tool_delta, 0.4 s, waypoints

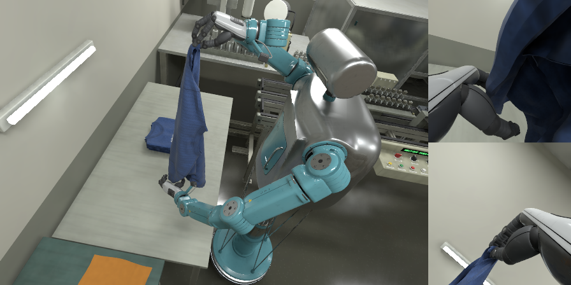R -10 298 654, -76 65 0, -65 -76 0, 0, tips 12 37 125, 22 48 125, 5 51 124. L -72 984 654, 10 48 87, 99 0 -12, 70, tips 15 -4 124, 21 -89 125, 4 -89 125. Base. Camera 1219, 9 73 68, 99 -13 0

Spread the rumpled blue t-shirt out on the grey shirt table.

R505500491499501499500t507531486i497481490m500492495 L506505507499500500501t500501500i500500500m500500500 B500500500
